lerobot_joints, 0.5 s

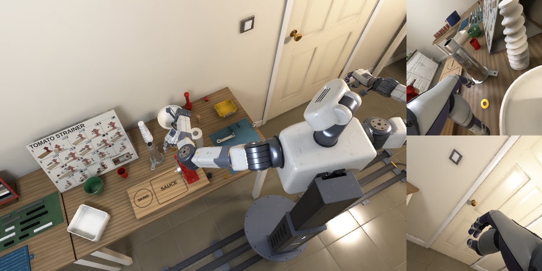R joints 80 101 -96 126 48 -21 40, 477 -397 1124, 37 8 -93, 91 19 38, 8, tips 15 35 125, 23 59 125, 6 59 125, -10 40 66, -22 39 60. L joints 34 51 -43 63 34 -97 132, 467 583 868, 3 1 -100, 61 -79 1, 96, tips 15 12 123, 24 -105 125, 7 -107 126, -10 -40 66, -21 -39 60. Torso joints 839. Base. Camera -349 435 2270, 51 -2 -86, -17 -98 -7
{"right_j1.pos": 80.2, "right_j2.pos": 101.1, "right_j3.pos": -96.2, "right_j4.pos": 125.7, "right_j5.pos": 47.8, "right_j6.pos": -21.0, "right_j7.pos": 39.7, "right_grip.pos": 9, "right_thumb_x.pos": 15.5, "right_thumb_y.pos": 35.3, "right_thumb_z.pos": 124.6, "right_index_x.pos": 23.4, "right_index_y.pos": 58.7, "right_index_z.pos": 125.3, "right_middle_x.pos": 6.1, "right_middle_y.pos": 58.8, "right_middle_z.pos": 125.4, "right_ring_x.pos": -9.6, "right_ring_y.pos": 40.2, "right_ring_z.pos": 66.3, "right_little_x.pos": -21.6, "right_little_y.pos": 39.1, "right_little_z.pos": 60.0, "left_j1.pos": 33.6, "left_j2.pos": 51.1, "left_j3.pos": -43.0, "left_j4.pos": 63.1, "left_j5.pos": 33.9, "left_j6.pos": -97.2, "left_j7.pos": 132.4, "left_grip.pos": 100, "left_thumb_x.pos": 14.7, "left_thumb_y.pos": 12.0, "left_thumb_z.pos": 123.0, "left_index_x.pos": 23.9, "left_index_y.pos": -105.1, "left_index_z.pos": 124.5, "left_middle_x.pos": 6.8, "left_middle_y.pos": -106.5, "left_middle_z.pos": 125.7, "left_ring_x.pos": -9.8, "left_ring_y.pos": -40.3, "left_ring_z.pos": 65.7, "left_little_x.pos": -21.3, "left_little_y.pos": -38.7, "left_little_z.pos": 59.6, "t1.pos": 839.3, "forward.pos": 0.0, "left.pos": 0.0, "turn_left.pos": 0.0}

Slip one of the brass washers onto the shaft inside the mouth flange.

{"right_j1.pos": 80.1, "right_j2.pos": 101.0, "right_j3.pos": -96.3, "right_j4.pos": 125.6, "right_j5.pos": 47.8, "right_j6.pos": -20.9, "right_j7.pos": 39.7, "right_grip.pos": 9, "right_thumb_x.pos": 15.5, "right_thumb_y.pos": 35.3, "right_thumb_z.pos": 124.6, "right_index_x.pos": 24.0, "right_index_y.pos": 59.0, "right_index_z.pos": 125.3, "right_middle_x.pos": 6.1, "right_middle_y.pos": 58.7, "right_middle_z.pos": 125.4, "right_ring_x.pos": -9.7, "right_ring_y.pos": 40.2, "right_ring_z.pos": 66.4, "right_little_x.pos": -21.4, "right_little_y.pos": 39.2, "right_little_z.pos": 60.1, "left_j1.pos": 34.8, "left_j2.pos": 47.7, "left_j3.pos": -43.4, "left_j4.pos": 55.6, "left_j5.pos": 33.0, "left_j6.pos": -95.8, "left_j7.pos": 131.7, "left_grip.pos": 100, "left_thumb_x.pos": 14.6, "left_thumb_y.pos": 12.0, "left_thumb_z.pos": 123.6, "left_index_x.pos": 24.0, "left_index_y.pos": -106.3, "left_index_z.pos": 124.7, "left_middle_x.pos": 6.7, "left_middle_y.pos": -106.7, "left_middle_z.pos": 125.7, "left_ring_x.pos": -9.8, "left_ring_y.pos": -40.2, "left_ring_z.pos": 65.8, "left_little_x.pos": -21.1, "left_little_y.pos": -38.8, "left_little_z.pos": 59.7, "t1.pos": 839.3, "forward.pos": 0.0, "left.pos": 0.2, "turn_left.pos": 0.0}
